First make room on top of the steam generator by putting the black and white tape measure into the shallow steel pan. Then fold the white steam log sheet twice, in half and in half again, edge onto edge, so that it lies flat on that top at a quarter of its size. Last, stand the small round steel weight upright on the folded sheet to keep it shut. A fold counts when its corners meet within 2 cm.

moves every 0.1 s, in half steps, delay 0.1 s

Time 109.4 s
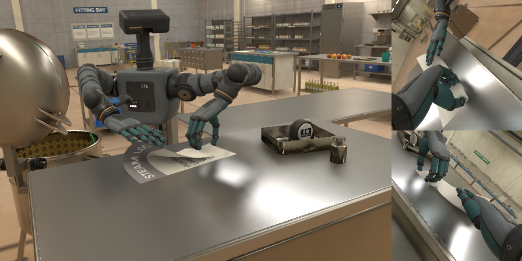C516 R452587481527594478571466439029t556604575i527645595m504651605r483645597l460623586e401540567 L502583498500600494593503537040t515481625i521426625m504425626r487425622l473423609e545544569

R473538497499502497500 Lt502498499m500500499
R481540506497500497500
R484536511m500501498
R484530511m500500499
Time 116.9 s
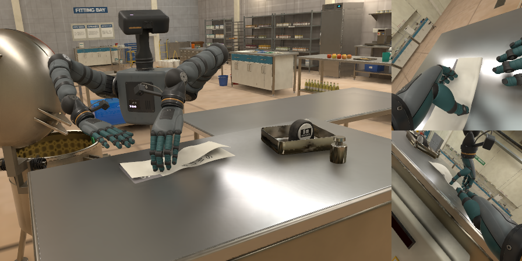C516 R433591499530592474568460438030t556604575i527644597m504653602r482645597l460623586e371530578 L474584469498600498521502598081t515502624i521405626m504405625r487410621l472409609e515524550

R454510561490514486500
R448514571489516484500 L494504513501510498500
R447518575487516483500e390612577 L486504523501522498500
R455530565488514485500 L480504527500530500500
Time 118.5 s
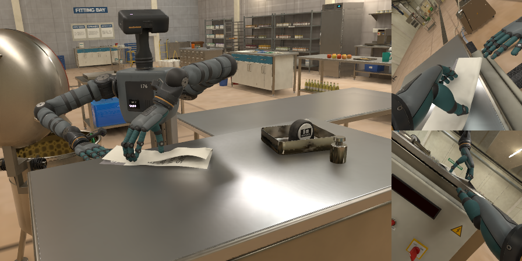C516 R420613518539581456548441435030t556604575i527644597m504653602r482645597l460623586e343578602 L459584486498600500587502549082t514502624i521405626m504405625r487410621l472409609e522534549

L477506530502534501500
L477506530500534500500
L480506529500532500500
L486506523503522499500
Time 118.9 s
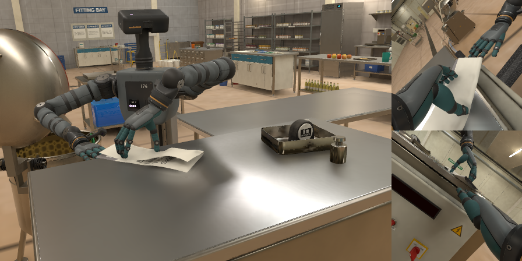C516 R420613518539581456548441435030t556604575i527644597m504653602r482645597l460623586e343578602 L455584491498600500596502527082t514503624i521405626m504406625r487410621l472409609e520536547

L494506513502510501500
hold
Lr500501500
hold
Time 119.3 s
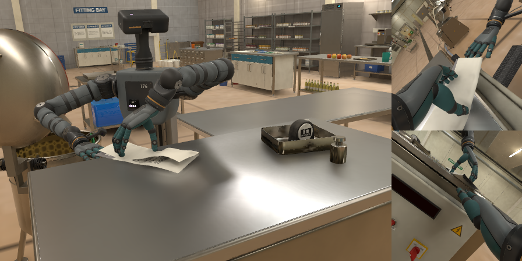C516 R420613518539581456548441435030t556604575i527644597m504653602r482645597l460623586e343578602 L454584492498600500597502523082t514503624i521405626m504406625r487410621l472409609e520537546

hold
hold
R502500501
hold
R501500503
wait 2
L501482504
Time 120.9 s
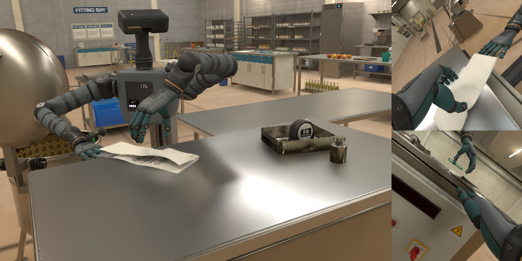C516 R420613518539581456548441435030t556604575i527644597m504653602r482645597l460623586e343578602 L470572484492600505588505547063t515493625i521415625m504413625r487416621l472414610e525535550

L568498468506466506500t500499500i500501500m500501500
L568500468507466504500t500490500i500506500m500502500
L566504467507468504500t500499500i500501500m500502500
L544518470503476503500t500495500i500503500
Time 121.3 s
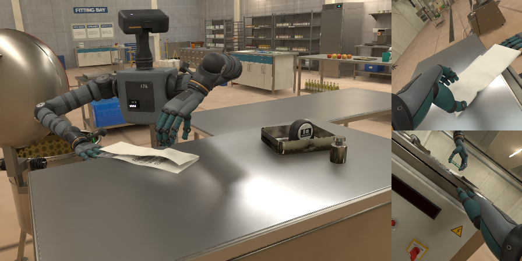C516 R420613518539581456548441435030t556604575i527644597m504653602r482645597l460623586e343578602 L485572476485599507572506569054t515487625i521419625m504416625r487417621l472415609e527536551

L517534474501486503500t500502500i500499500m500502500
L501538479500494500500
R499498502 L491536489
R509492499 L491534495
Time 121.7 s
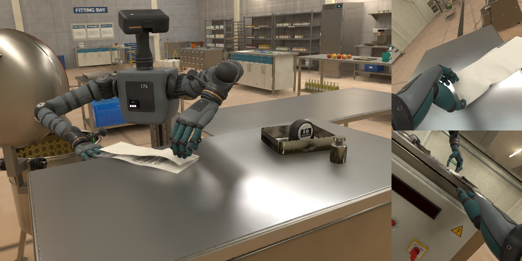C516 R420613518539581456548441435030t556604575i527644597m504653602r482645597l460623586e343578602 L489579470483598507565505576054t515487625i521419625m504418625r487417621l472415609e525540548

R517488493 L496528501
R514490496e508508488 L497516501
Re506510496
hold
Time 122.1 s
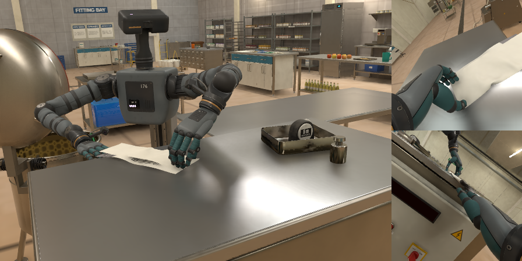C516 R423611517539581456548441435030t556604575i527644597m504653602r482645597l460623586e345579600 L489583469483598507565506576055t516488624i521419625m504418625r487417621l472415609e524541547

R498500499 L499508504500500500500
R499496502
R499478504501502503500 Lt499499500
R497456503503502503500
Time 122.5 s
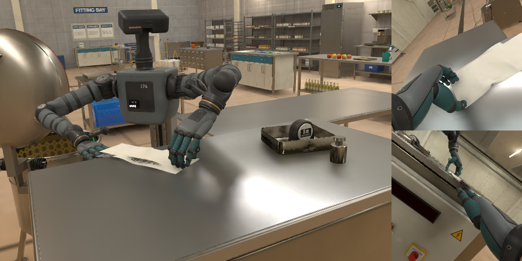C516 R422610517539581456548441435030t556604575i527644597m504653602r482645597l460623586e344578600 L488583469483598507565506576055t515489624i521419625m504418625r487417621l472415609e524541547

R500440500505500504500
R504434499505500504500e497424478
R511432498505500504500e504428476
R515432494505500504500
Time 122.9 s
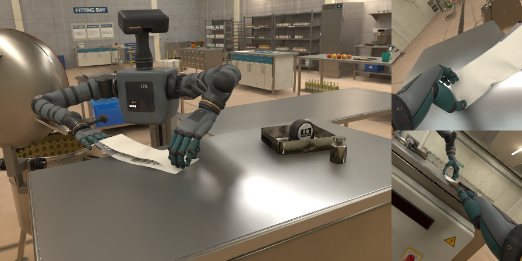C516 R423597516536584459549445433030t556604575i527644597m504653602r482645597l460623586e344564596 L488583469483598507565505576055t515489624i521419625m504418625r487417621l472415609e524541547

R522434491505498504500
R525438487503498503500 Lt499498500
R525448487503500503500
R518462491
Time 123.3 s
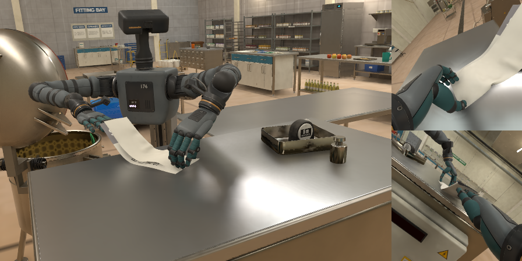C516 R428583514534586462551449431030t556604575i527644597m504653602r482645597l460623586e348552591 L488583469483598507565505576055t515489624i521419625m504418625r487417621l472415609e524541547

R510478497
R502492501500500500500 L498508506
hold
Lt499498500
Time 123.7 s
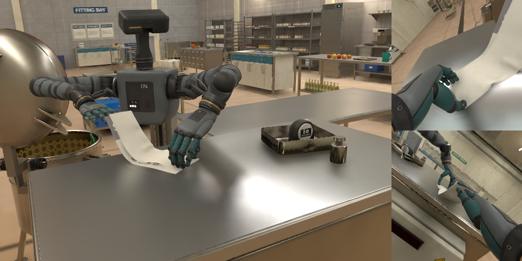C516 R430580512533587463552450430030t556604575i527644597m504653602r482645597l460623586e349549589 L488583469483598507565505576055t515489624i521419625m504418625r487417621l472415609e524541547

hold
R504498501
R515490492
R529482484
R536478481
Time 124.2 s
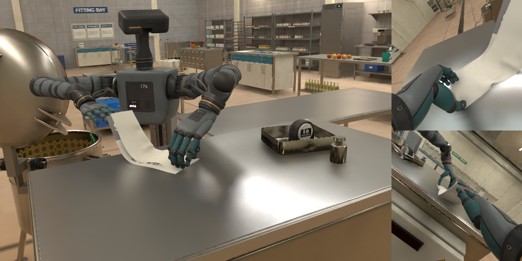C516 R432578511534587463552450430030t556604575i527644597m504653602r482645597l460623586e352549586 L488583469483598507565505576055t515489624i521419625m504418625r487417621l472415609e524541547

R539478479
R541480478
R542484476 Lt499497500
R542490476
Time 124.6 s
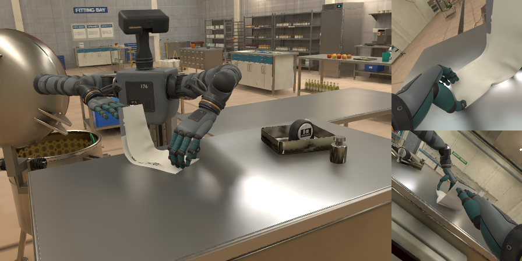C516 R441574506533587463552450430030t556604575i527644597m504653602r482645597l460623586e360546579 L488583469483598507565505576055t515489624i521419625m504418625r487417621l472415609e524541547

R542496476
R542500476
R541502478
R534504482
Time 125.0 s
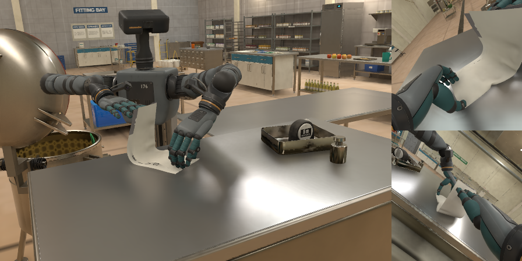C516 R451573500533587463552451430030t556604575i527644597m504653602r482645597l460623586e369546573 L488583469483598507565505576055t515488624i521419625m504418625r487417621l472415609e524541547

R523504487
R510502495 Lt499497501
hold
hold
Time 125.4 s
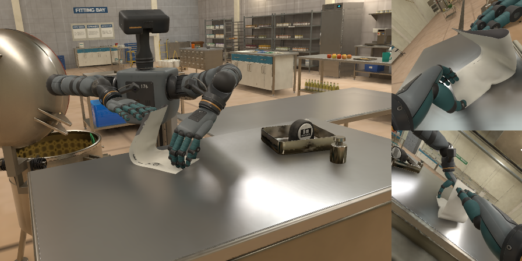C516 R455574497533587463552450430030t556604575i527644597m504653602r482645597l460623586e372546571 L488583469483598507565505576055t515488625i521419625m504418625r487417621l472415609e524541547

hold
hold
R515506494501498498500
R530514485 Lt500497499
R536518481
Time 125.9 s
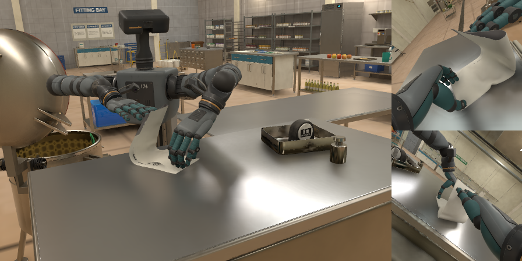C516 R458575496535587464552450431030t556604575i527644597m504653602r482645597l460623586e376548570 L488583469483598507565505576054t514488625i521419625m504418625r487417621l472415609e524541547

R534518482
R529518484498500499500
R521514488
R510508495
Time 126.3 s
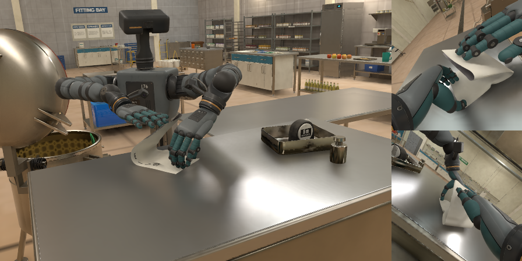C516 R465579491535586464552450431030t556604575i527644597m504653602r482645597l460623586e384550567 L489583469483598507565505576054t515488624i521419625m504418625r487417621l472415609e524541547

R502502501
Lt499497500
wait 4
R498500506
Lt499497501
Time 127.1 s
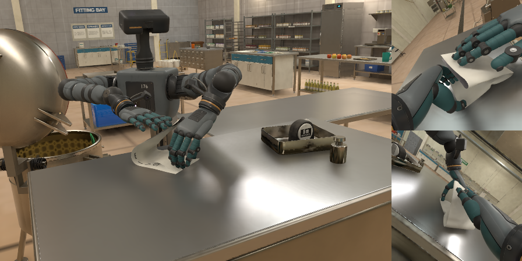C516 R466580490535586463552450431030t556604575i527644597m504653602r482645597l460623586e384550567 L488583469483598507565505576055t515488624i521419625m504418625r487417621l472415609e524541547

hold
hold
hold
L501498503500496500500t499497500
R501500504 L505490497501492498500
